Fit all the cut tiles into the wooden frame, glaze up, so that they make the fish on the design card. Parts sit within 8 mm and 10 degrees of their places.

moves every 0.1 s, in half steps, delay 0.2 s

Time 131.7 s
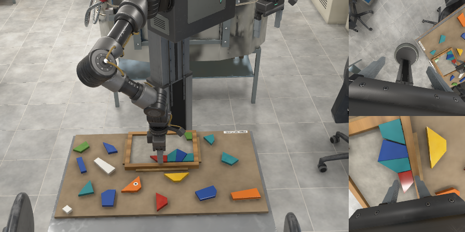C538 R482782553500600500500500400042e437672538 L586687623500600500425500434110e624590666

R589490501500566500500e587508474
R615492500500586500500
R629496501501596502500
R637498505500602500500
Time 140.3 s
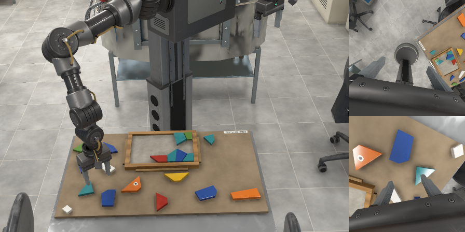C538 R424780522500600501416501446072e407662556 L586687623500600500425500434110e624590667

R484502488498512501500
R493500495
hold
hold
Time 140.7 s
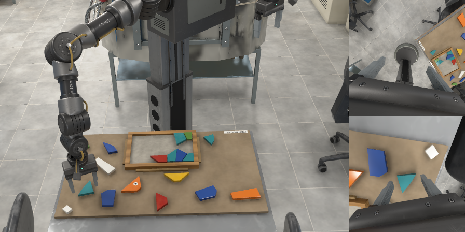C538 R415782514500600500406500465072e409664554 L586687622500600500425500434110e624590667

hold
R501512502
R501526502e518508487
R501530502
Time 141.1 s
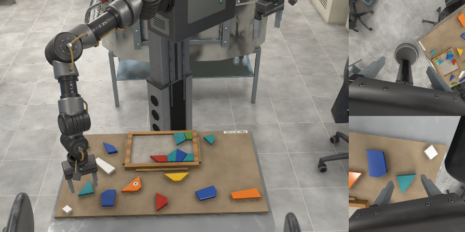C538 R415782514500600500406500465072e409664554 L586687623500600500425500434110e624590667

R502524499
R501516502
R500506500500500500460
R498500501500500500460
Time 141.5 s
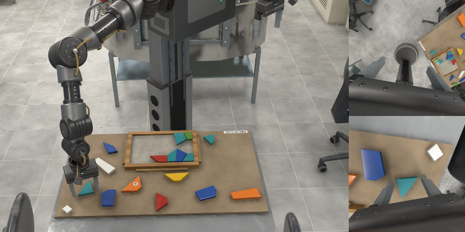C538 R415787514500600500406500465072e413667552 L586687623500600500425500434110e624590666

R498500501500500500460
R501500502500500500460
R500500500500500500460
R500500500500500500490
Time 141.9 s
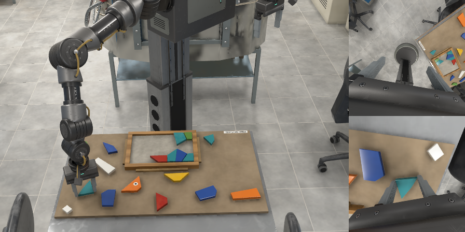C538 R415788514500600500406500465054e413667551 L586687623500600500425500434110e624590666

R500498500500500500490
R500486500500500500490
R501472502499502498500
R511462509500510500500
R523460520500524500500
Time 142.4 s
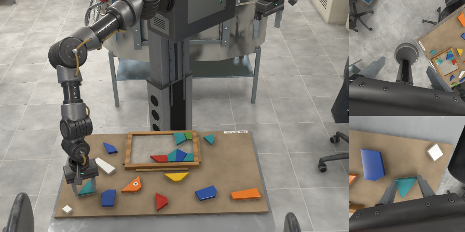C538 R415786514500600500406500465054e413667552 L586687622500600500425500434110e624590666

R544464538500548500500
R566470554500572500500
R585480569500590500500
R596488578502602499500
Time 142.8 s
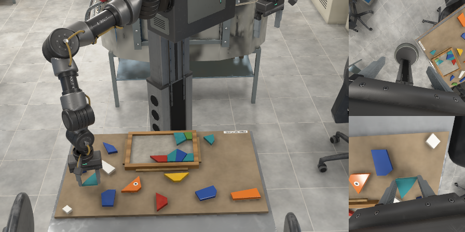C538 R421779519500600500401500487054e407662556 L586687623500600500425500434110e624590666

R601496584502610499500
R602500583502612499500
R601502584500612500500
R600504583500610500500
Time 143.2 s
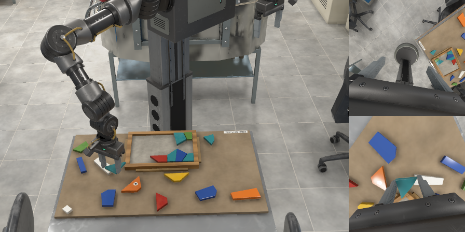C538 R440777534500600499416500555054e405660557 L586687623500600500425500434110e624590666

R591508577502602499500e551524461
R578510567502588499500
R557508546502564499500
R536506532503542500500
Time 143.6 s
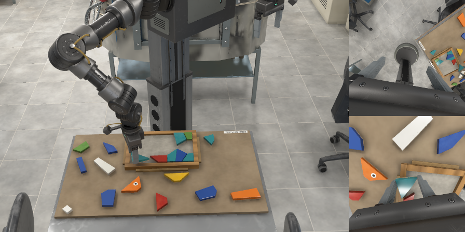C538 R459778550500600500473500596054e412665552 L586687623500600500425500434110e624590666

R518504514500522500500
R505500506500508500500
hold
hold
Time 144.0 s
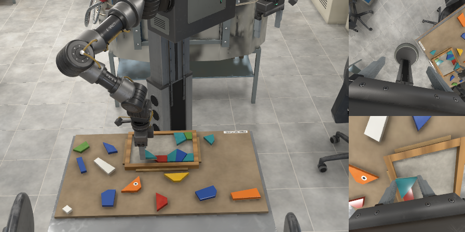C538 R465779555500600500499500600054e419668547 L587687623500600500425500434110e624590666

hold
R502504499
R502510499
R500516500
R498518501
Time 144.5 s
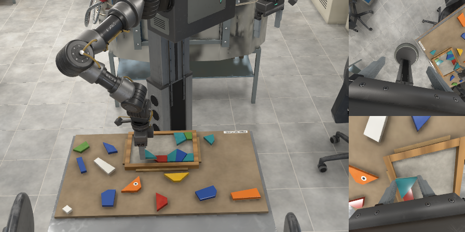C538 R465779555500600500499500600054e419668547 L586687623500600500425500434110e624590666

R502518499
R503516497
R503512497
R503506500500500500515
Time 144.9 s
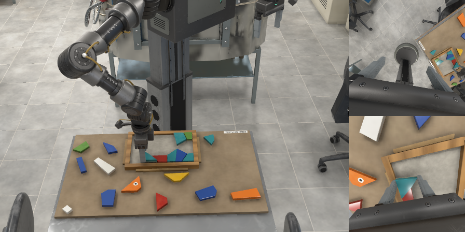C538 R465783555500600500499500600054e421670546 L586687623500600500425500434110e624590666

R503502500500500500508
hold
hold
R500498500
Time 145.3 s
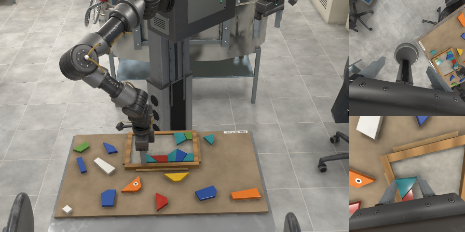C538 R466785555500600500499500600054e422671546 L586687623500600500425500434110e624590666

R500490500
R498480501
R488478508500510500500
R474482515500524500488
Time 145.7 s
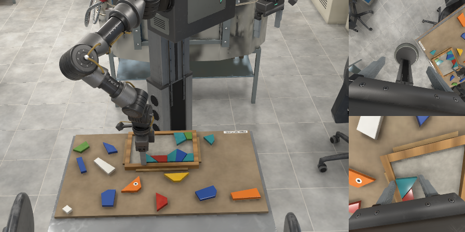C538 R466784555500600500499500600062e422671546 L586687623500600500425500434110e624590666

R447488528500548500500
R422492539500570500500
R400496550500590500500
R390500557500602500500
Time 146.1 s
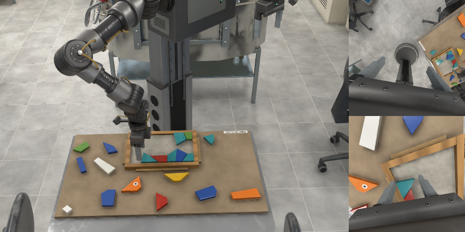C538 R461780558500600500515500599052e416668550 L587687623500600500425500434110e624590666

R393504557500598500500
R406506548499586498500
R431506534500562500500
R459506520500540500500
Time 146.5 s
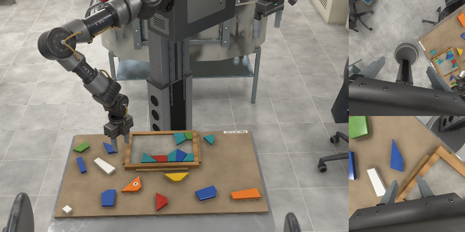C538 R440780568500600500572500569050e402661561 L586687623500600500425500434110e624590666

R484504509500518500500
R493502504
hold
hold
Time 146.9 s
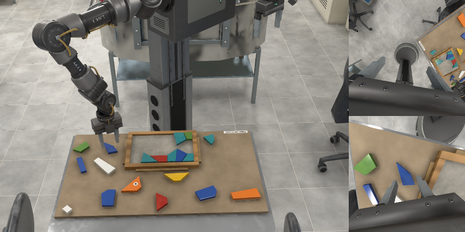C538 R430782573500600500591500542050e398657565 L586687623500600500425500434110e624590666

hold
R500512500
R502526499500502500500
R502530499
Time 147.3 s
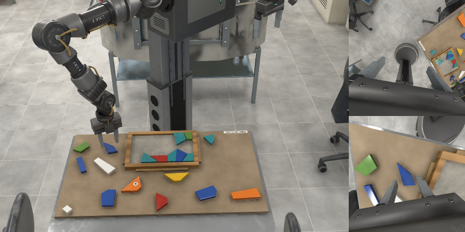C538 R430782573500600500591500543050e398657565 L586687623500600500425500434110e624590666

R501524502
R500514503
R500506500500500500460
R500502500500500500460
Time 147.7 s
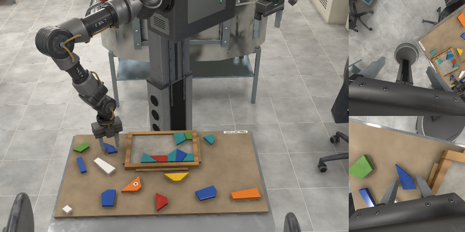C538 R430787573500600500591500542050e401661562 L586687622500600500425500434110e624590666

R500500500500500500460
R501500502500500500463
hold
hold
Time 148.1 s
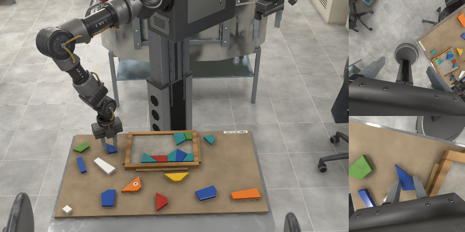C538 R430788573500600500591500542033e402662562 L586687623500600500425500434110e624590666

R500496500
R500486500
R501472502500498500500
R507464502500490500500
R517460504500476500500
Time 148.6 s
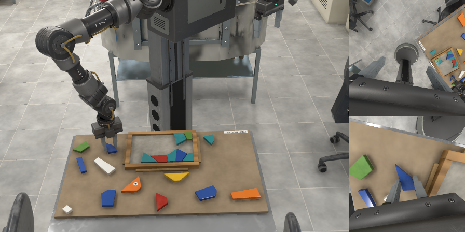C538 R430787573500600500591500542033e401661562 L586687623500600500425500434110e624590666

R534464505500454500500
R548470509500434500500
R563480511500416500500
R574488512500402500500
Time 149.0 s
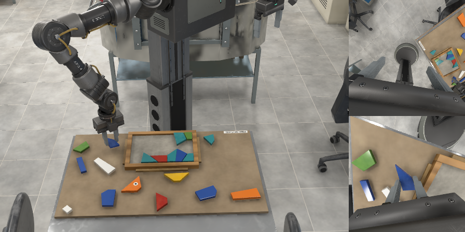C538 R433779574500600500583500556033e398657565 L586687623500600500425500434110e624590666

R578496514500396500500
R577500515500396500500
R577500515500396500500
R576500513500396500500
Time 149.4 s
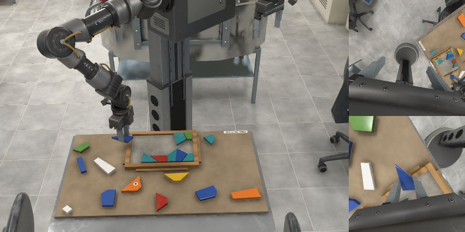C538 R447777576500600500533500594033e403662560 L586687623500600500425500434110e624590666

R576500513500396500500
R577500515500396500500e588550449
R578500514498396501500
R577500512498396501500
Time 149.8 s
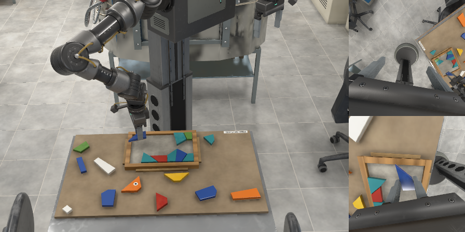C538 R462777579500600500463500593033e415672551 L586687623500600500425500434110e624590666

R576504513500396500500
R574506515500400500500
R569508514500408500500
R557508511500420500500
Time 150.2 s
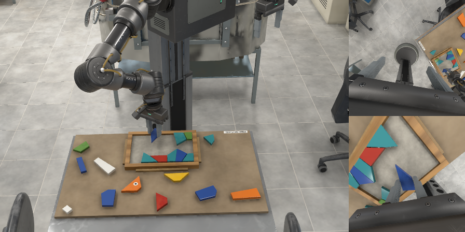C538 R477777581500600500411500545032e435682542 L587687623500600500425500434110e624590667

R542508508500442500500e565514489
R527506506500462500500e544508493
R513504502500482500500
hold
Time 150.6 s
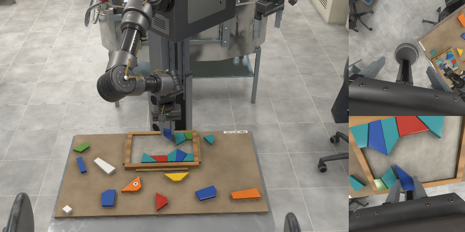C538 R489779584500600500400500490032e452688538 L587687623500600500425500434110e624590667

hold
hold
hold
R501504502
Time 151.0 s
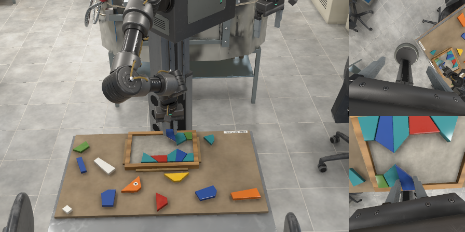C538 R491779584500600500402500482032e455688538 L586687623500600500425500434110e624590667

R501508502
R500514500
R500516500
R501514502
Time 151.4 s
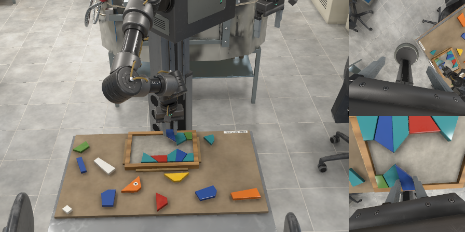C538 R491780584500600500402500483032e455689538 L587687623500600500425500434110e624590667

R503510503
R503506503
R501504502500500500514
R501502502500500500508
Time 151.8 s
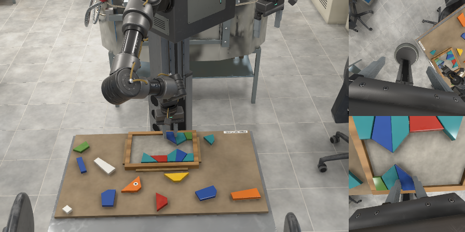C538 R491783584500600500402500483032e455690539 L586687623500600500425500434110e624590667

R500500500
hold
hold
hold
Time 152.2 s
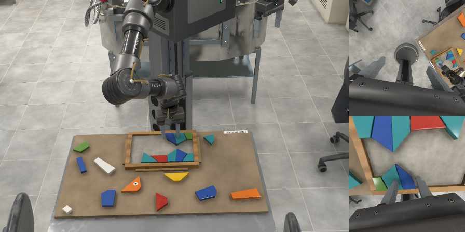C538 R491784584500600500402500482046e455691539 L586687623500600500425500434110e624590667

R500498500
R500492500
R500486500
R503484492500510500500
R510486481500522500540
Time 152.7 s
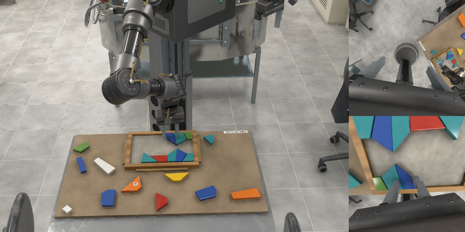C538 R491783584500600500402500483040e455691539 L586687623500600500425500434110e624590667

R518488460500546500540
R528490441500568500540
R535492424500586500531
R538494413500598500500
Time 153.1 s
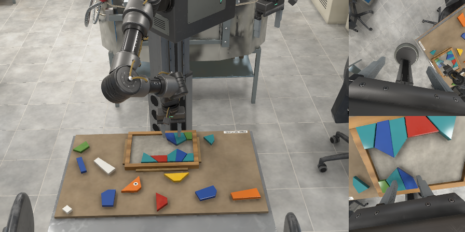C538 R493780580500600500400500498057e454687538 L586687623500600500425500434110e624590667

R541496408500604500500e503472492
R541498408500604500500e509478492
R541500408500604500500e516486494
R541500408500606500500e519492494
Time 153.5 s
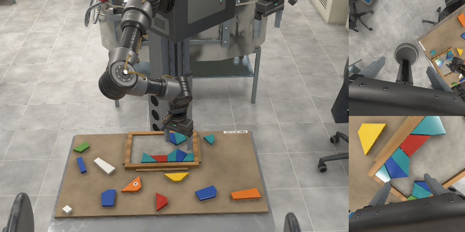C538 R500779564500600500419500559088e453682536 L586687623500600500425500434110e624590667

R541500408500604500500
R541498408498604501500
R540500406498606501500
R541502408497606500500
